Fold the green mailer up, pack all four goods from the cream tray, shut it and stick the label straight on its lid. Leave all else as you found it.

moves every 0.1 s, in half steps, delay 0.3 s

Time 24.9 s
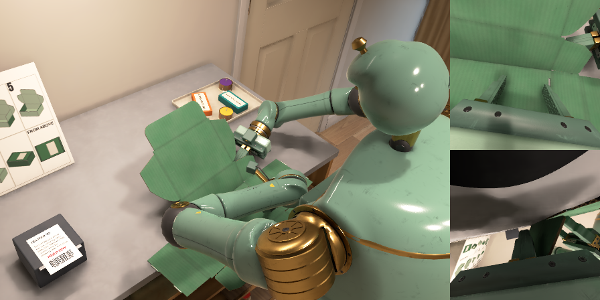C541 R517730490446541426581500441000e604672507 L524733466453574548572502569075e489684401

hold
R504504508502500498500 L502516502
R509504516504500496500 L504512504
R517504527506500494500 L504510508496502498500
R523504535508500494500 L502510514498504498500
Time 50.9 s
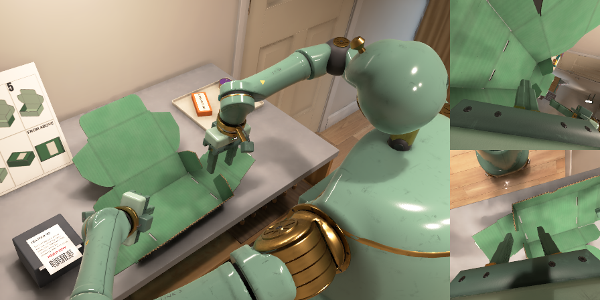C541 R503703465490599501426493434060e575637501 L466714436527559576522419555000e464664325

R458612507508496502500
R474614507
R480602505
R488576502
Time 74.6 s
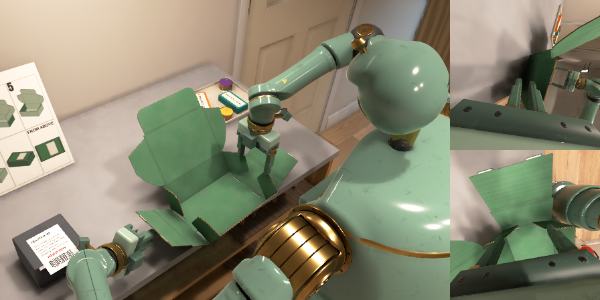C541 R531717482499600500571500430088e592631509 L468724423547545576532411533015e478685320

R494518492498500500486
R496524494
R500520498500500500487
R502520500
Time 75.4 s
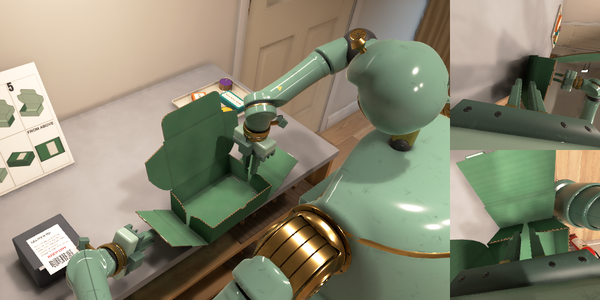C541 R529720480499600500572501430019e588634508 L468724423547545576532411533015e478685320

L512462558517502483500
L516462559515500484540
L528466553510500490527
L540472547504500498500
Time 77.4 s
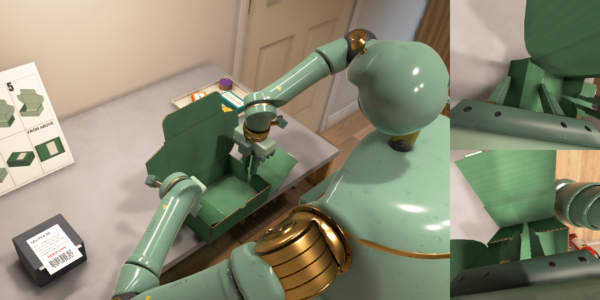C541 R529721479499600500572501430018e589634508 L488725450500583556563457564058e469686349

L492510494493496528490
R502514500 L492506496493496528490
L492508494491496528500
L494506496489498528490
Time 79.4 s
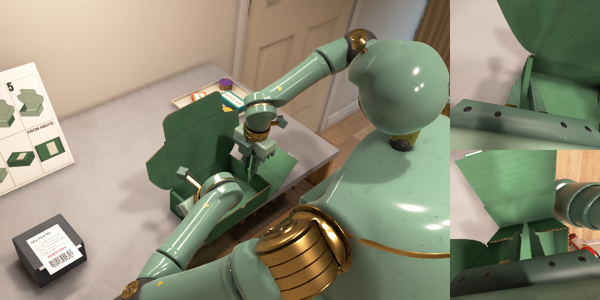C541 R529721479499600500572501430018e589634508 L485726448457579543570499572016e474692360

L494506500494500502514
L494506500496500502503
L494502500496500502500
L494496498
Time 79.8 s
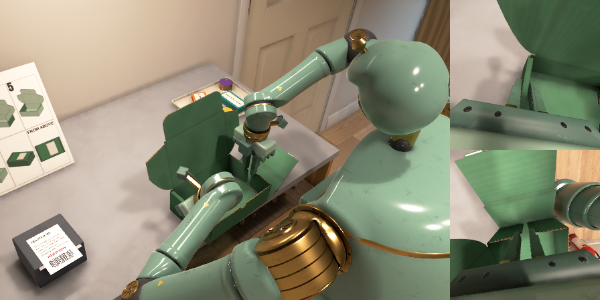C541 R529721479499600500572501430018e589634508 L485726448457579543570499572015e474692361

hold
L496498498
hold
L496500498498500502481
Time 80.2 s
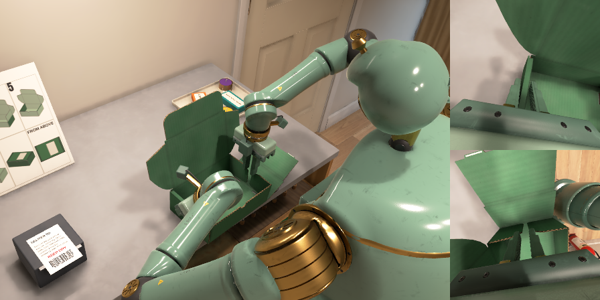C541 R529721480499600500572501430018e589634508 L485726448456580542570501572019e474692361

hold
hold
hold
L500500502
hold
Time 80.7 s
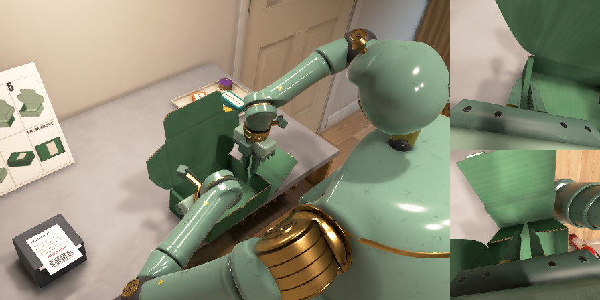C541 R529721480499600500572501430018e589634508 L485726448456580541570502572011e474692361

L500500502500500498500
hold
hold
L500500502500500498514
L500500502500500498504
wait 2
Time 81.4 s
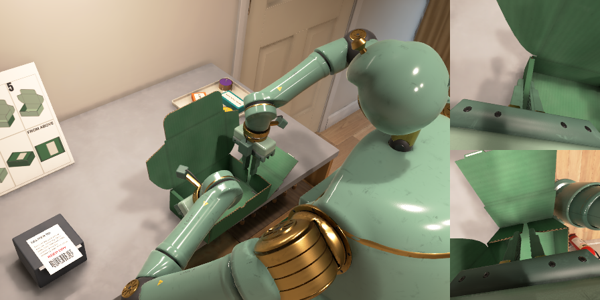C541 R529721479499600500572501430019e589634508 L484726448455580541570502572009e474692361

L498510502
L494524502
L494532502
L494534500
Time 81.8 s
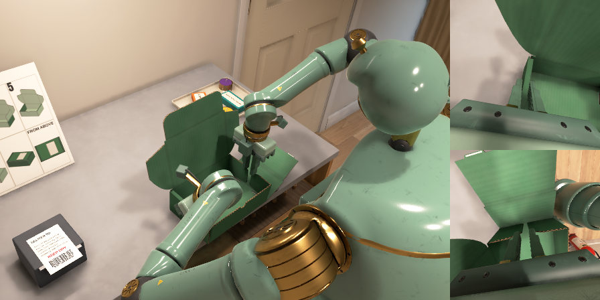C541 R529721479499600500572501430018e589634508 L485726448456580541570501572014e474692361

L496532500
L496528500
L498530500
hold
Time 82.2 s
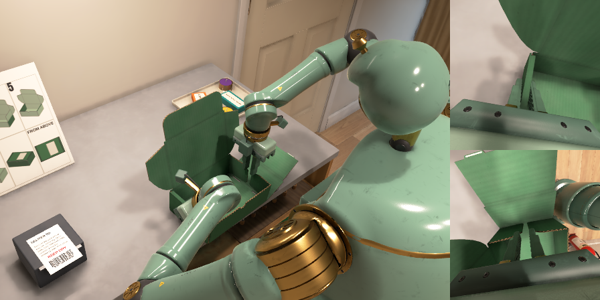C541 R529721480499600500572501430019e589634508 L484730448456579542570501571015e475693360

L496528500
L496528500
L496528500500500502493
L496526500500500504493
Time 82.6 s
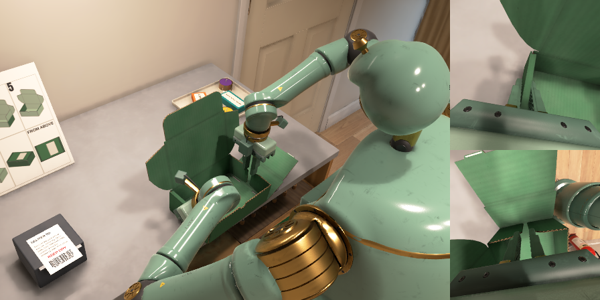C541 R529721480499600500572501430019e588634508 L484731448457580541570501571015e475693360

L496526500500500504493
hold
L496526500502502502514
hold
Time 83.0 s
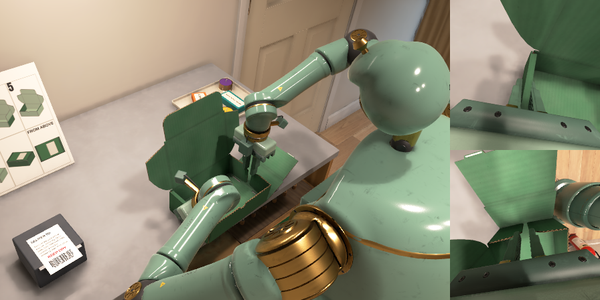C541 R529721480499600500572501430018e588634508 L484731448457581541570501572013e475693361

L498526500500502504504
L496524500
hold
hold
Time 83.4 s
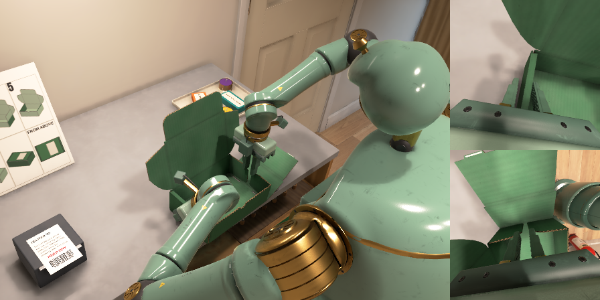C541 R529721480499600500572501430019e588634508 L484732448458581541570500571022e475693360

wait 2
L496508502
L498496502504500506496e498498500
L498496504
L498498504506500504496
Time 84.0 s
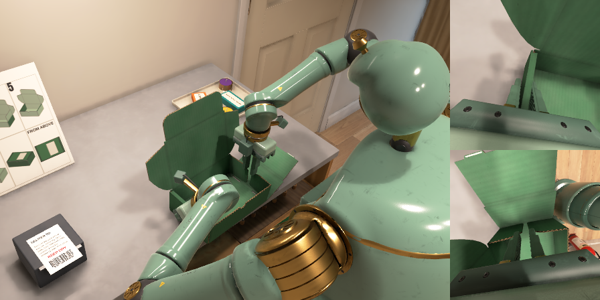C541 R529721480499600500572501430019e589634508 L485732448459582540570501571018e475693361

hold
L500502502502500504497
L500502502502500504500
L500502502502500504497
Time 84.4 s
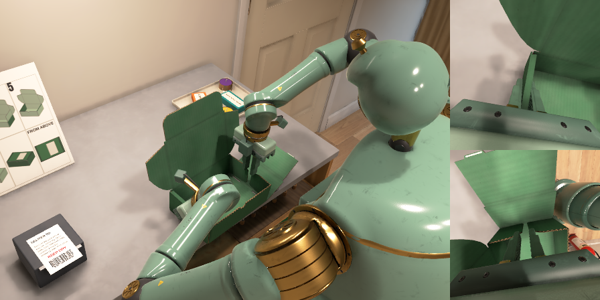C541 R529721480499600500572501430018e589634508 L484731448458581541570501571012e475693361

hold
L500502502502500502497
hold
hold
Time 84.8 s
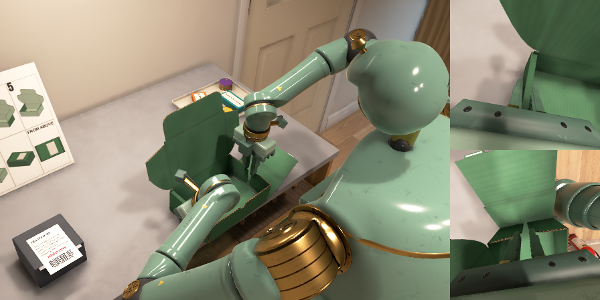C541 R529721480499600500572501430018e589634508 L484731448457581540570502571011e475693361

L500500502502500502495
L498500502
hold
hold
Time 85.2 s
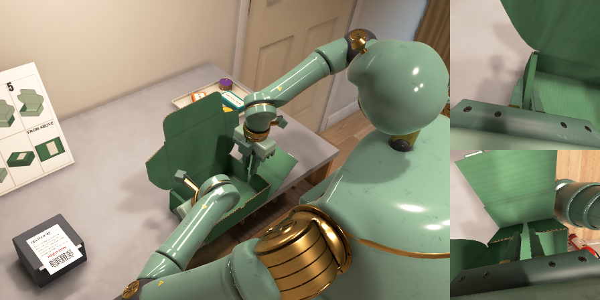C541 R529721479499600500572501430018e589634508 L484731448457581540570502571009e475693361

L498506500502500502505
L498514500
L500520500
L500526500
L500528502502500502500
L500528502
hold
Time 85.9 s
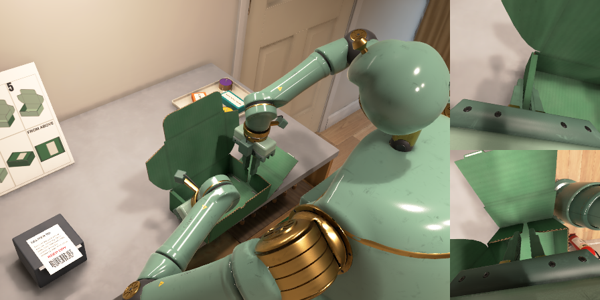C541 R529721479499600500572501430019e588634508 L484731448457581541570501571009e475693360

hold
hold
R502490500 L500516500502500502490
R502466502498502498500e508472500 L502506500
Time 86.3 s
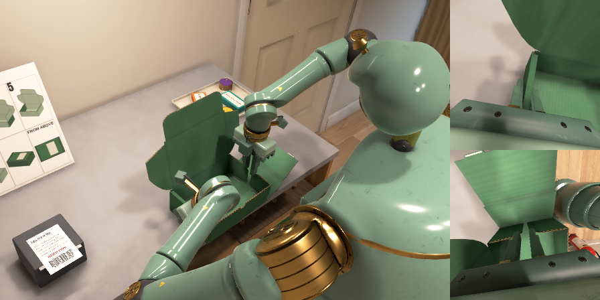C541 R529721479499600500572501430019e588634508 L484731448456580541570502571009e475693361

R508442508492510502500e530462507 L502504500
R519430521484520503496e559472518 L502502500
R539432545468540509500e605498531
R552442566452558510494e641520535
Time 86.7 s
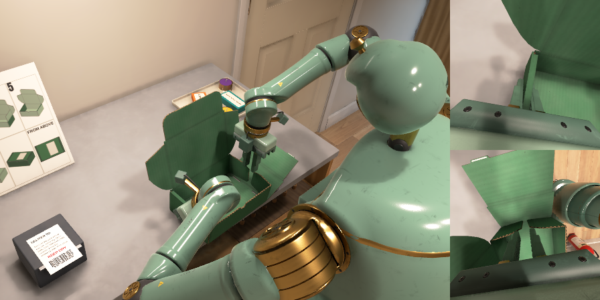C541 R529716480499600499571500429021e589632508 L484731448456580541570502571009e475694360

R561460578444568512500e649538523 Le498498498
R561480580442572514497e640550509
R563504578442572514500
R566522576442572514500 L500504500500500500500
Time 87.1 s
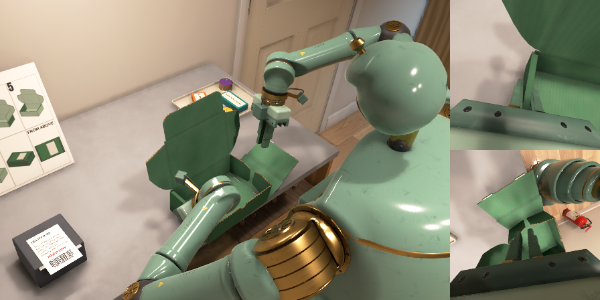C541 R537702491488596475545482412013e610630514 L484731448457580541570502571009e475694360

R564528576442572514500 L500504500
R562532572444572514497
R546548548446570514500
R527564521446568512495
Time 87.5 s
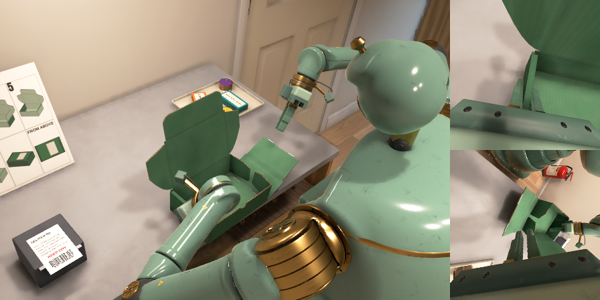C541 R550703508459576450501446416010e637641513 L484731448457580541570502571009e475693360

R504580492452560510500
R485584473462550509500
R463564465478530505500
R449538466e470526507
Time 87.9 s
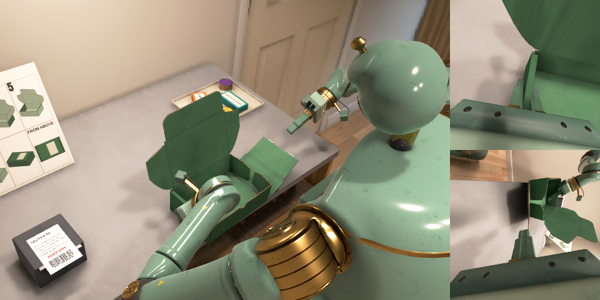C541 R559714518427551454473417452000e652651508 L484731448457580541570502571009e475693360

R443522468e462518511
R447516474e464518509
R469512483e480512503
R488504494500502500500e492504502
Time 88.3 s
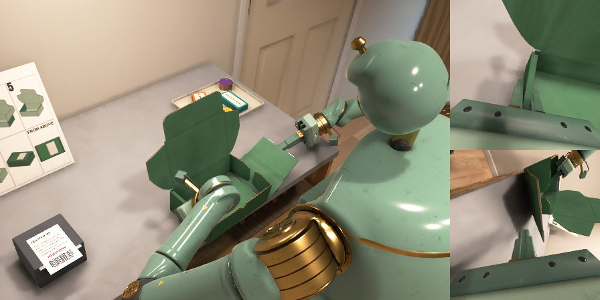C541 R551726511418542461468410469000e650660507 L484731448457580541570502571009e475693360

hold
hold
R488484488496500506500
R475466475490500512526
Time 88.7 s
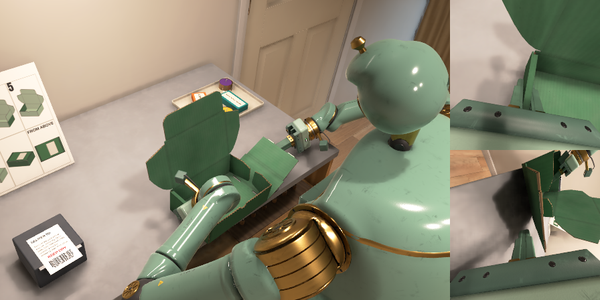C541 R545728509418542462468410470000e645662508 L484731448457580541570501571009e475693360

R469456467488500514500
R467454463488500514540
R465460459490504512531
R461466457494506510524
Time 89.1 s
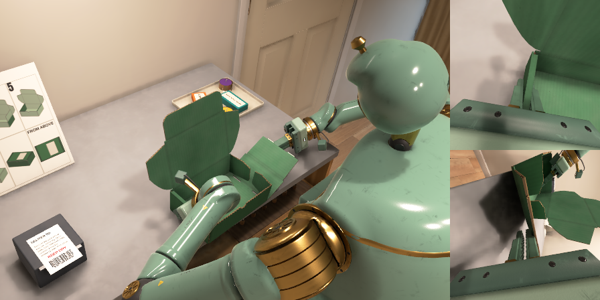C541 R542724505416536460473407474022e645663508 L484731448457580541570501571009e475693360

R461472457498508506500
R459478459504512502500
R455488457514516492500
R455496455525516485500
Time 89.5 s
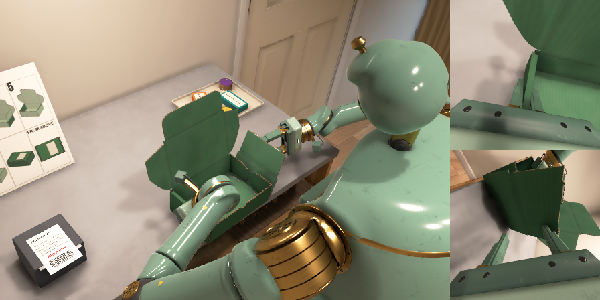C541 R534716497412527461479404480070e645664508 L484731448457580541570501571009e475693360

R459500461531514479500
R465504469533512475500
R475508479535508469500e413420531
R486512488537504465500
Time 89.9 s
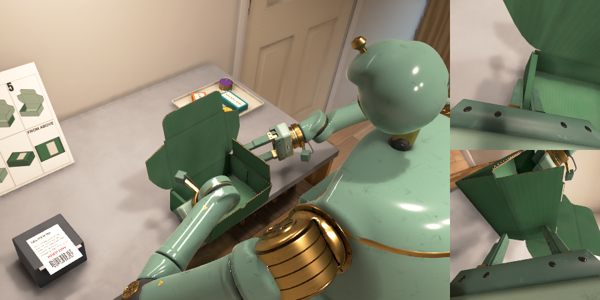C541 R525713487411537474470409471070e641664509 L484731448457580541570501571009e475693360

R490520490537500461500
R490530492535498463500
R492544496525496471500
R496552498513496480503
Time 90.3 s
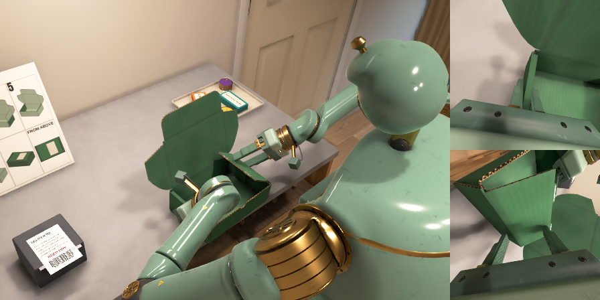C541 R521715484421560492450428452070e624649515 L484731448456580540570502572009e475693360

R498542502511498484497
R502524502515498480485e462492493
R504514504519500479500e460486491
R502512502521500477490e456490489
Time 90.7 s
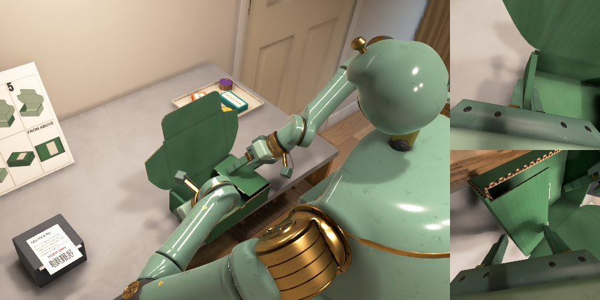C541 R520724482433575501439447441070e607640514 L484731448456580540570502572009e475693361

R504512506521500479490e462498489
R504510506519498481490e468502489
R506510506519500483490e474508491
R504508506517500483490e476514491
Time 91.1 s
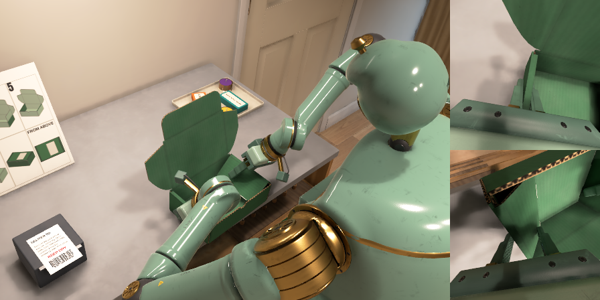C541 R521726483446583512433466434049e598638512 L484731448456580540570502572009e475693361

R506506506517500483500e476514491
R506504504519500481490e474510491
R508506506517500483500
R508508504512500486500
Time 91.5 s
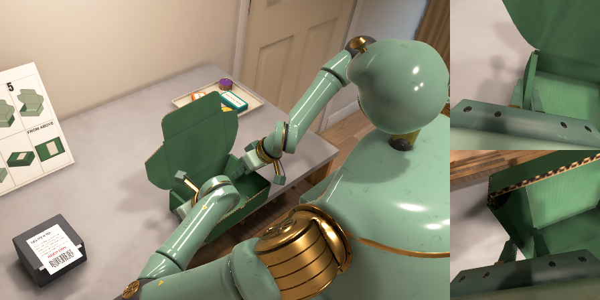C541 R522728485457587523430484431030e593639510 L484731448456580540570502572009e475693360

R508504504508500492500
R508502504502500496490
R506498504
R502496506502500496490
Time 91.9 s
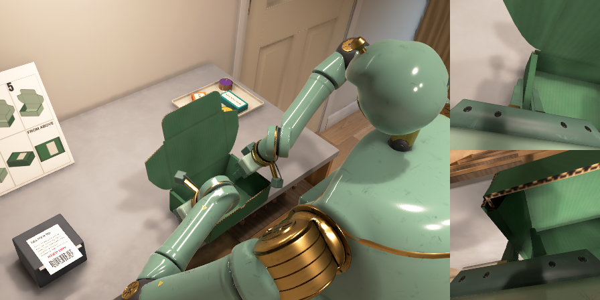C541 R522728485466588533429499430023e587640507 L484731448457581541570501571009e475693361

R500496504502500496490
R500500502502500496491
R502502502502500498492
R500500500502500498493
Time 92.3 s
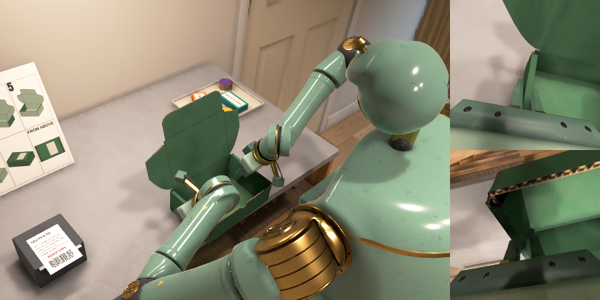C541 R523727486466588533429499430017e587639508 L484731448457580541570501571009e475693360

R500500500502500498494
R498500498502500498495
R498500498500500500495
R498500498500500500495
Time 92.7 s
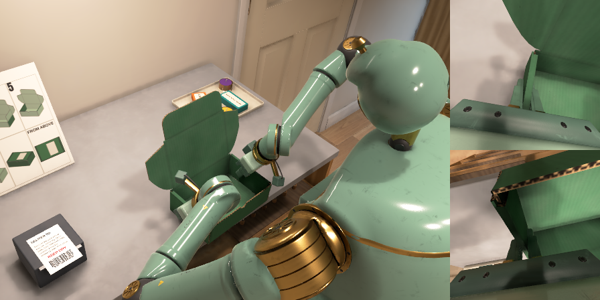C541 R523727486467588533429500430010e587639508 L484731448457581540570502571009e475693361

hold
R498500498500500500514
R498500498500500500505
hold
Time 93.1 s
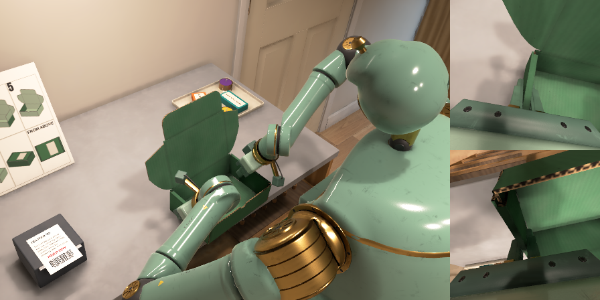C541 R523728486467588534429501430009e587639507 L484731448457581540570502571009e475693360

R500506500
R500516500
R500522500
R500524502500500500500
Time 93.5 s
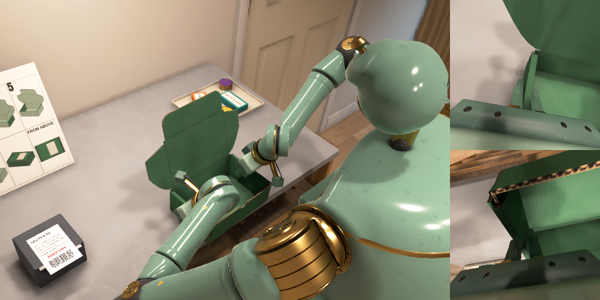C541 R523728486468588534429501430015e586639507 L484731448457581541570501571009e475693360

R502518502
R502512502500500500485
hold
hold
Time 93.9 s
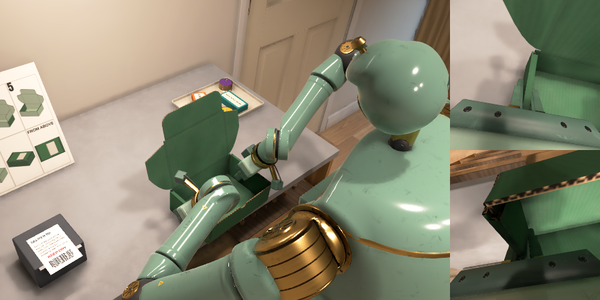C541 R523731486467588533429500429015e586641507 L484731448457581541570501571009e475693361

hold
hold
hold
R500514498500500500505
